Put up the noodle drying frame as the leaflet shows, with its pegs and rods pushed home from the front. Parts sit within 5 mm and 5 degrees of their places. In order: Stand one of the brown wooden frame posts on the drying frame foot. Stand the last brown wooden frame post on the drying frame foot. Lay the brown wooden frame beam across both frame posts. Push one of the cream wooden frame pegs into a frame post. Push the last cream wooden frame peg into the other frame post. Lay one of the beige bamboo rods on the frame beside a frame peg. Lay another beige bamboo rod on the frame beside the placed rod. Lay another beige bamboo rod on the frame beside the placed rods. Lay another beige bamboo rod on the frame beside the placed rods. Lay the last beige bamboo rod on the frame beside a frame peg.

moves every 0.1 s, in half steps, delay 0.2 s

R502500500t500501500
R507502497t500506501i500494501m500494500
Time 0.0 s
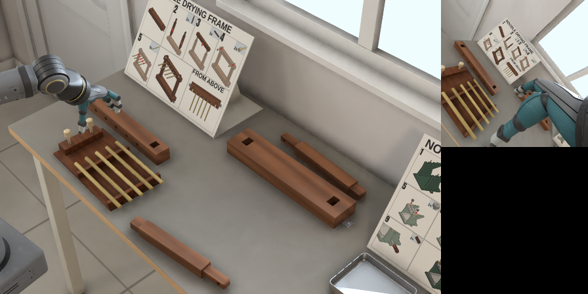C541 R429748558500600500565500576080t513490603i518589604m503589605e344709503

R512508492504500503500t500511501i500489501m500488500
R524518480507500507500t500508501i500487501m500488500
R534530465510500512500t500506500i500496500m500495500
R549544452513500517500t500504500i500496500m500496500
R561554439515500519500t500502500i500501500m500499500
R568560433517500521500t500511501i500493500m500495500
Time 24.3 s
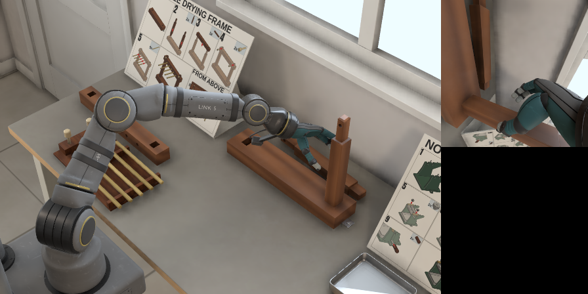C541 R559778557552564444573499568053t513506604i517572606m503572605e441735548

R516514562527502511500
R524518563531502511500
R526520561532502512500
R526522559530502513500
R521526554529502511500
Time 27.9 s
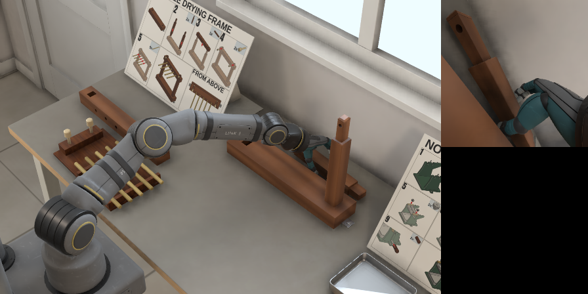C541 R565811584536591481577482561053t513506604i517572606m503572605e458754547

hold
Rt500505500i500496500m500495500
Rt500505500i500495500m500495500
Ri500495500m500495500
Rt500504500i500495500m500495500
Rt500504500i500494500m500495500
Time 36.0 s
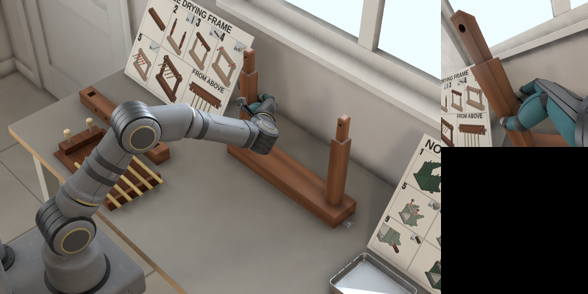C541 R517774602447540575581498558029t513515604i517556605m503557605e455726524

hold
R500500498
R498504498
R498508498502500498500
R498512498
R500514498
R500516498
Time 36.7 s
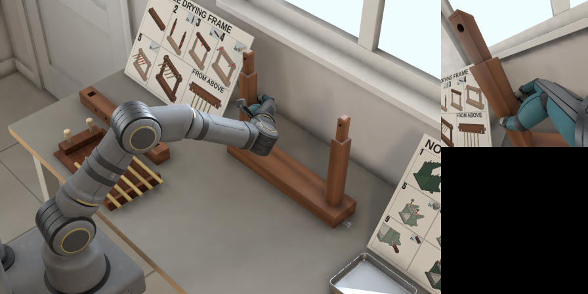C541 R517775602447540575581498558029t513515604i518556605m504557605e456726524

R500516498
R500516498
R500514500
R500514500
R500514500
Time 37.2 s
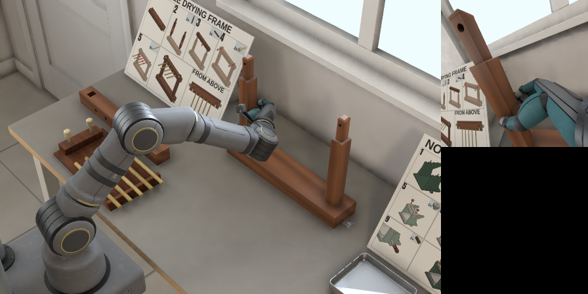C541 R517778602447539575581497558029t513515604i518556605m504557605e457727524

R500516500
R500514500
R500510500
hold
hold
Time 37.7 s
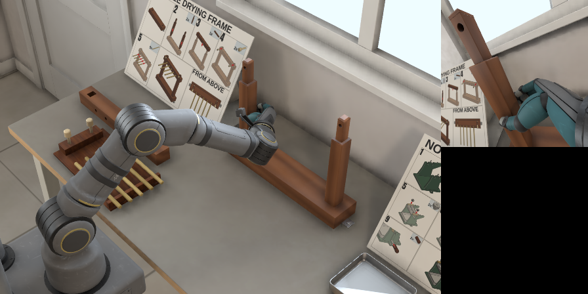C541 R517780602447539575581497558029t514515604i519556606m504557605e458728525

R500504500t499515497i499491498m500494498
R500502500t500505499i499497499m500498499
R500500500t500499500i500501500m500501500
R500498500t500499500i500501500m500501500
Rt499498500i500501500m500502500
Rt499498500i500502500m500502500
Rt499495500i500507500m500507500
Rt499491500i500513500m500512500
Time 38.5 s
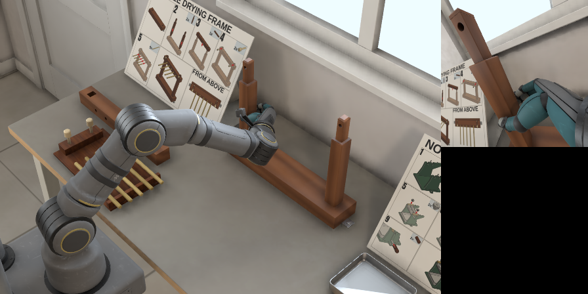C541 R517781602447539575581497558034t514513604i518559606m504560605e457728525

Rt499487500i500517500m500515500
Rt500491500m500512500
Rt500497500i499506499
hold
hold
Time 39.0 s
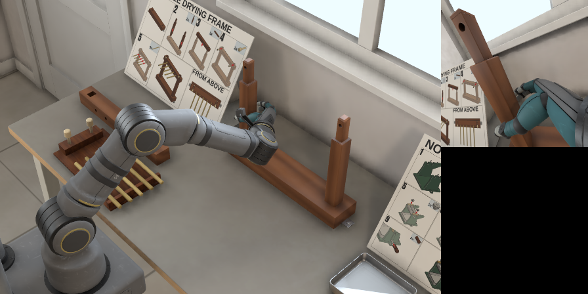C541 R517780602447539575581497558064t513500605i518577606m504577606e457728525

R503498494
R508496489
R514490480
R521486471
R525482462
R522480455498500500500
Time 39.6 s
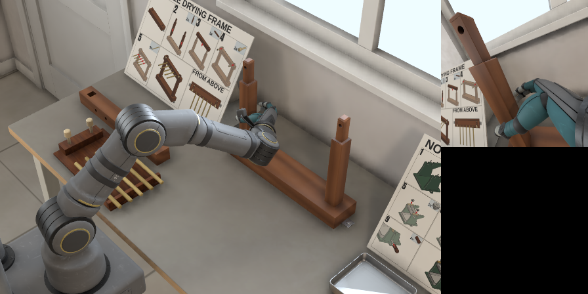C541 R518780600447539575581497558063t513501605i518577605m504578606e458728524

R508480451496500497500
R491480448493500495500
R467482444490500490500
R445482442488500488500
R429484439484500485500
